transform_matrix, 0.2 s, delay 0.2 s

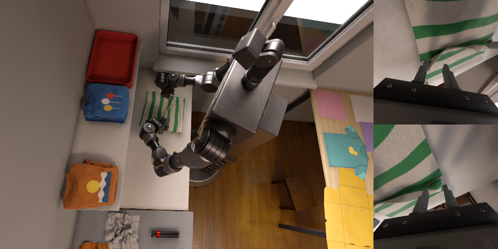R 389 -160 47, -38 -11 -92, 8 -99 9, 36. L 326 54 48, -15 -44 -89, -2 -89 45, 36. Base. Camera 172 513 1434, 2 -36 -93, -89 -42 14
right matrix: 0.923 0.075 -0.377 0.389 0.035 -0.993 -0.113 -0.160 -0.383 0.092 -0.919 0.047; gripper: 0.036
left matrix: 0.989 -0.023 -0.145 0.326 -0.085 -0.895 -0.438 0.054 -0.120 0.446 -0.887 0.048; gripper: 0.036
base: 0.000 0.000 0.000

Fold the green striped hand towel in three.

right matrix: 0.923 0.075 -0.376 0.390 0.035 -0.993 -0.114 -0.160 -0.382 0.092 -0.919 0.049
left matrix: 0.990 -0.024 -0.142 0.328 -0.085 -0.896 -0.436 0.054 -0.117 0.443 -0.889 0.048
